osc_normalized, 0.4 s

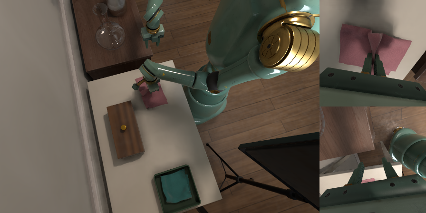R 413 -83 908, 6 2 -100, -94 -32 -7, 50. L 410 159 859, 2 1 -100, 41 -91 0, 8. Base. Camera 351 517 1738, 1 -28 -96, -100 -4 0

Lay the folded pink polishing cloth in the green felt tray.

[0.000, 0.000, 0.000, 0.000, 0.000, 0.000, 0.10, -0.031, 0.064, 0.231, 0.028, -0.085, -0.022, 0.92, 0.000, 0.000, 0.000]
